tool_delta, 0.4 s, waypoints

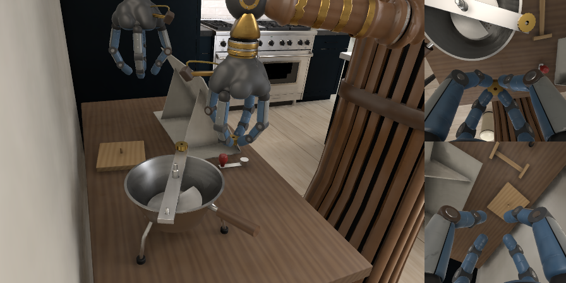R -184 230 851, 0 100 0, -99 0 -14, 50, tips 0 -35 179, 34 0 179, 0 35 179, -34 0 179. L 65 308 611, 0 100 0, -84 0 54, 21, tips 0 21 176, 20 0 175, 0 -20 175, -20 0 175. Camera 508, 3 47 88, 100 -6 0

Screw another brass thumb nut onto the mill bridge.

R500500500500500500501t500499500i500500500m500499500r500500500 L662494481501500470485t500483490i477500486m500523486r523500486
